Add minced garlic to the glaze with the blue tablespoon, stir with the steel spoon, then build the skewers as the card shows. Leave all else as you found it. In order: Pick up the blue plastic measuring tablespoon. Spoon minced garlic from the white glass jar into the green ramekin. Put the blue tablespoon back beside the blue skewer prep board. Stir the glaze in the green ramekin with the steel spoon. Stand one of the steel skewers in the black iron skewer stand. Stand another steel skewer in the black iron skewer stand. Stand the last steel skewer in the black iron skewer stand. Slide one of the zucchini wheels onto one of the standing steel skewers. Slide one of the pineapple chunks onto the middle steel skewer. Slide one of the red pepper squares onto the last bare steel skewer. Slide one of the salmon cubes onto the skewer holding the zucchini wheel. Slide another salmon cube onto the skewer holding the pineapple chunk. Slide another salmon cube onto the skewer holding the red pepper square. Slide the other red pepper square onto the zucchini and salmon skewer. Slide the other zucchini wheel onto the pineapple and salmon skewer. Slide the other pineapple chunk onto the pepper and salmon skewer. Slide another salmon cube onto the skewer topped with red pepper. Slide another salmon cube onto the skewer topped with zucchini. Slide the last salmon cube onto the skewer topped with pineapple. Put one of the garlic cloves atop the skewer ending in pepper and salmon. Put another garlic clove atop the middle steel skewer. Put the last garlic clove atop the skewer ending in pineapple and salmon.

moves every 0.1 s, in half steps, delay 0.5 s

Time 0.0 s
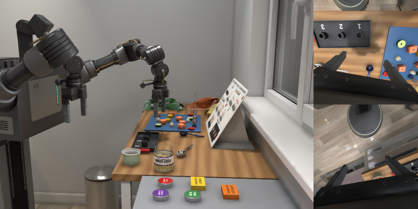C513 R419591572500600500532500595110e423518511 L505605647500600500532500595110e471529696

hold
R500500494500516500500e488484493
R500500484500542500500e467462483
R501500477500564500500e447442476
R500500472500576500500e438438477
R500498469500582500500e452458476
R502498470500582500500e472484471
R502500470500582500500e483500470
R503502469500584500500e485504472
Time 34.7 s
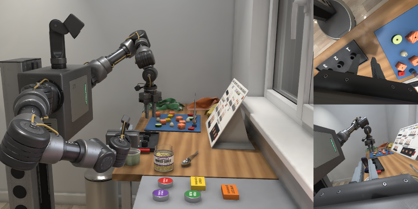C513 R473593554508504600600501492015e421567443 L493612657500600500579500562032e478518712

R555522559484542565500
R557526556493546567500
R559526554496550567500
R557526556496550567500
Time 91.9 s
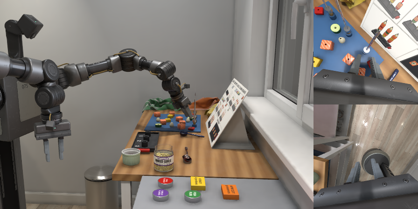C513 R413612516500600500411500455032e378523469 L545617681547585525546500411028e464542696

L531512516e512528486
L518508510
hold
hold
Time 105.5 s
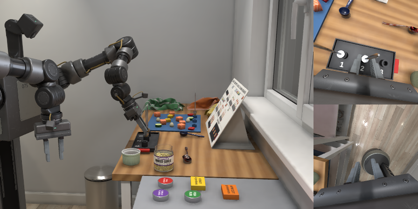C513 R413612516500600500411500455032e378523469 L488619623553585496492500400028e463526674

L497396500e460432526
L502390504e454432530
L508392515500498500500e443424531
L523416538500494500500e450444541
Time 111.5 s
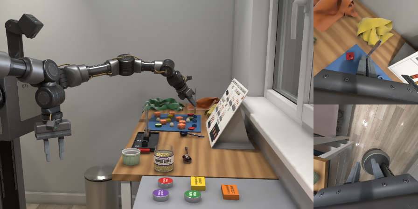C513 R413612516500600500411500455032e378523469 L557609731557576529545500411004e456546717

L445494394502512501500
L447494393500514500500
L449494392499514502500
L455490392499512502500e515466460
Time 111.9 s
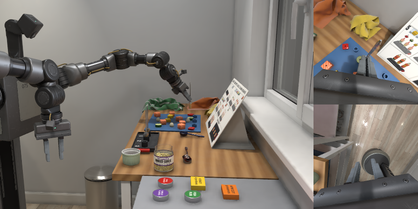C513 R413612516500600500411500455032e378523469 L547600712560576524538500407004e451541722

L460484389499512502500e517450446
L466476385499512502500e514438433
L467474386500512503500e515446429
L468474389502512501500e515454429
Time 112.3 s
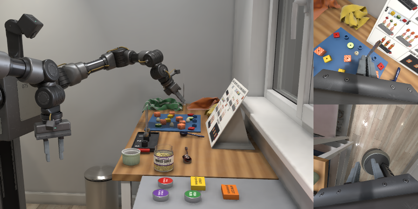C513 R413612516500600500411500455032e378523469 L536598691562576519529500404004e451539720

L465478390500512500500e509448424
L461482391500512500500e506452424
L455488395500514500500e506466427
L449492392500514500500e502464423
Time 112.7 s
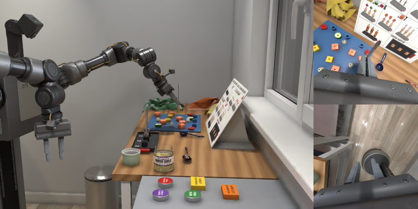C513 R413612516500600500411500455032e378523470 L529595671563576514522499402004e454531711

L444500396499514502500e496458418
L439506402499512502500e494468420
L433512405500512500500e499482421
L430526412500514500500e502494423
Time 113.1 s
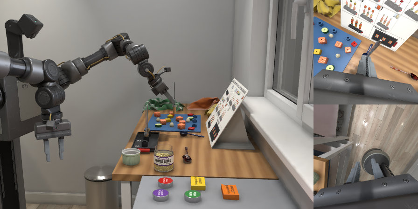C513 R413612516500600500411500455032e378523470 L520590646564576508513500401004e456519692

L427538418500514500500e497490417
L427556431500512500500e494492411
L433566446500510500500e500508416
L446570462e507524430
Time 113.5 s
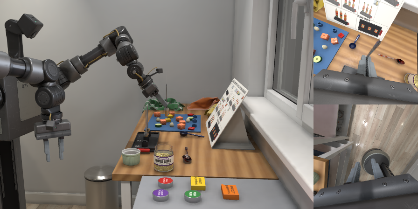C513 R413612516500600500411500455032e378523470 L509591624564576502503500400004e456513675

L460560477
L479536490
hold
hold
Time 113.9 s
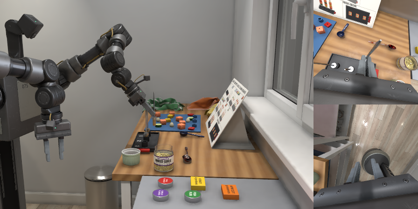C513 R413612516500600500411500455032e378523470 L494600609565576496494500400004e455512657

hold
hold
hold
hold
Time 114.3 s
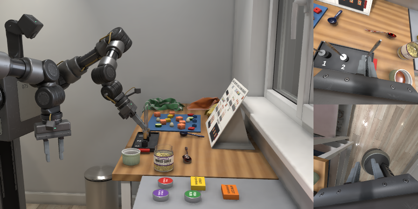C513 R413612516500600500411500455032e378523469 L487610604565576495493500400004e456516649

hold
L499502502
L497508500
L497516500
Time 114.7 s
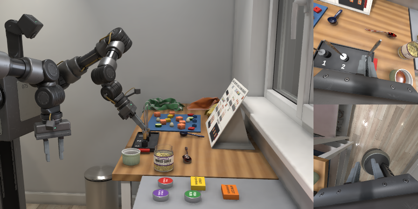C513 R413612516500600500411500455032e378523469 L487610604564576495493500400004e456516650

L500522500
L500526500
L500526500
L500524500
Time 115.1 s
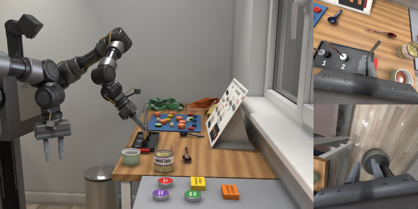C513 R413612516500600500411500455032e378523469 L487610604564576495493500400004e457517649

L500518500
hold
hold
hold
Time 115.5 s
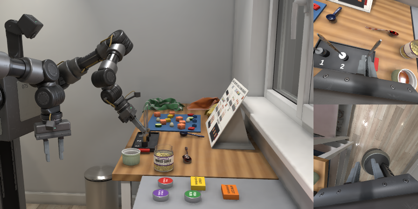C513 R413612516500600500411500455032e378523469 L487615604564576495493500400004e458520647

L500500500500500500524
hold
hold
hold
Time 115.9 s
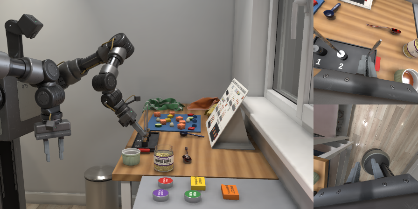C513 R413612516500600500411500455032e378523469 L487618604564576495493500400004e459522647

hold
hold
L499494502
L499466502
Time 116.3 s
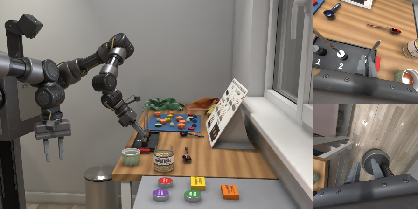C513 R413612516500600500411500455032e378523469 L487618604564576495493500400021e459522647

L500434500
L500406500e468430536
L499394502e461426540
L500388506e457428548
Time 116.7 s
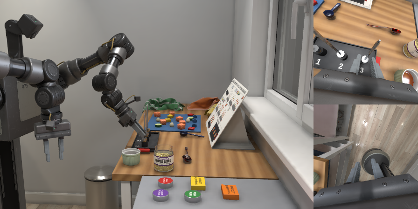C513 R413612516500600500411500455032e378523469 L487618604564576495493500400028e459522647

L503394518500498503503e460438558
L509412549500496503500e467452577
L514436580499492504505e470462592
L516460602500490506500e476478600
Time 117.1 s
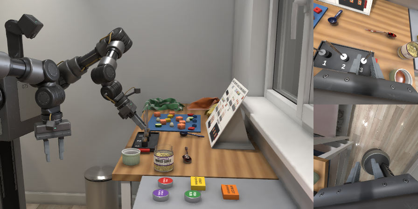C513 R413612516500600500411500455032e378523469 L487604604565576495493500400028e453510653

L518474609500490506503e481492604
L518490612500490506500e488508605
L517500611500488506500e491518602
L515516609500488506500e493528596
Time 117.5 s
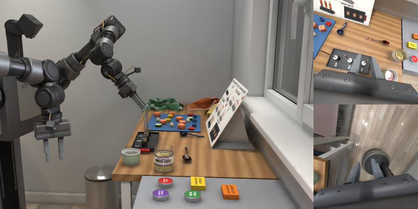C513 R413612516500600500411500455032e378523469 L487584611564577496494500400033e446499668

L517528608500488506505e495538593
L518542604499490504500e497546584
L516554599500490506500
L514562592500490506500
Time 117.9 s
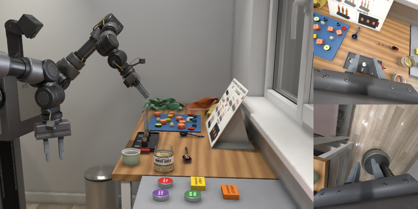C513 R413612516500600500411500455032e378523469 L491579633560580501502499400036e443500690

L512568588500490506505
L512572586500490503500
L512576583500490503500e497562557
L513580578500492503500e497574557
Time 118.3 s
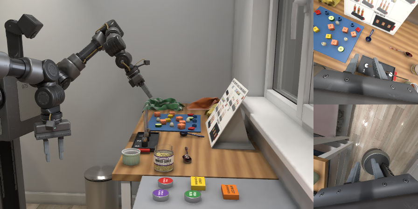C513 R413612516500600500411500455032e378523469 L495586655557582505510499400041e442509708

L513580571500494503500e495582556
L514574548e501576540
L515564526500498500505e508562522
L509536508e508536506
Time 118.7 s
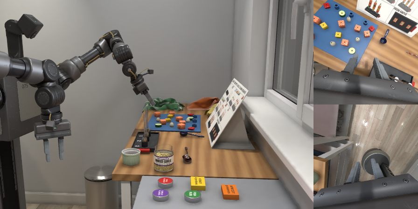C513 R413612516500600500411500455032e378523469 L497600673554584509516500401046e442523722

hold
L498498499500500500497
L498498499
hold
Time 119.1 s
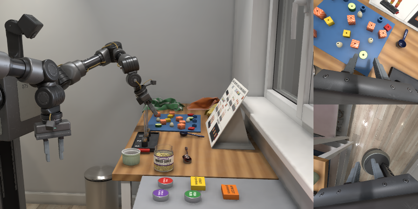C513 R413612516500600500411500455032e378523469 L500616686552585511520500402046e442538731

hold
hold
hold
hold
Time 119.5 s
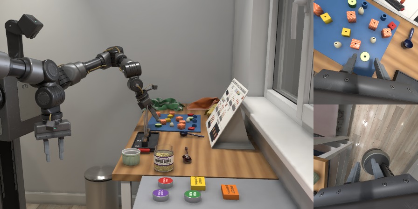C513 R413612516500600500411500455032e378523469 L501619686552585511520500402048e442539731

hold
L507524501
L513546503e512538502
L515554504e510548506
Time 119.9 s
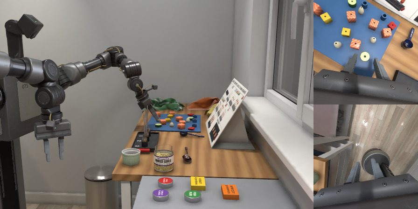C513 R413612516500600500411500455032e378523469 L501619686551585511520500402048e442539731

L512546505e507540504
L507528504
L503508500
hold
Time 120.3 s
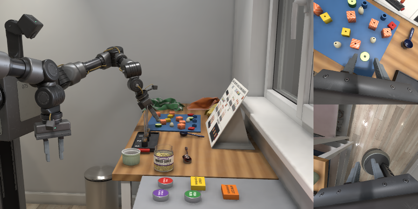C513 R413612516500600500411500455032e378523469 L502622687551585511520500402048e444543730

L498498499500500500482
hold
hold
hold
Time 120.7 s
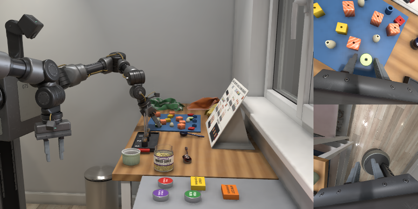C513 R413612516500600500411500455032e378523470 L504630687551585511520500402048e445548731

hold
hold
L498496499
L498470493500502500500
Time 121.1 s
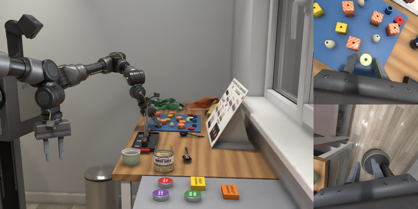C513 R413612516500600500411500455032e378523469 L504630687551585511520500402035e445548731

L497442485500504500500
L490422465501506498500
L484418447501510498500
L480418436500512500500e509440468
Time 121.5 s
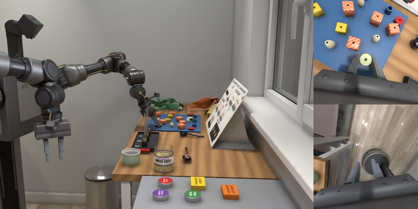C513 R413612516500600500411500455032e378523469 L504630687551585511520500402034e445548731

L480418434499514502500e502426463
L480418434500512500500e500420456
L480420434500512500500e494420454
L478424430502514501500e493420450
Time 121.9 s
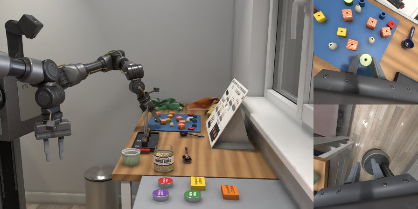C513 R413612516500600500411500455032e378523470 L503618682553585509517500401034e445541729

L476430423502514501500e494428448
L474444416500514500500e502444442
L474460410499514502500e506452437
L476478420499512502500
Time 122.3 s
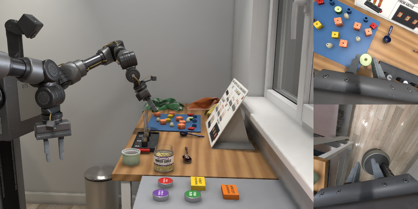C513 R413612516500600500411500455032e378523470 L499601669553584504508500400034e445525720

L480490436500510500500
L488498464
hold
L500502500
